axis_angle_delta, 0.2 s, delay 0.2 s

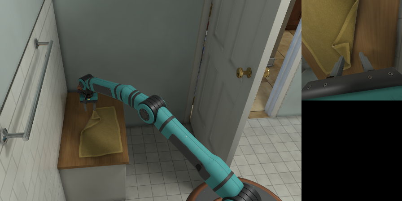R 758 -848 512, 0 0 -100, 100 1 0, 46. Camera 625 626 1784, -14 -76 -63, -99 14 5

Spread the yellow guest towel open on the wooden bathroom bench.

position: -0.8 0.4 -2.0; rotation: 0.01 -0.05 -1.00 4.1; gripper: 4.1
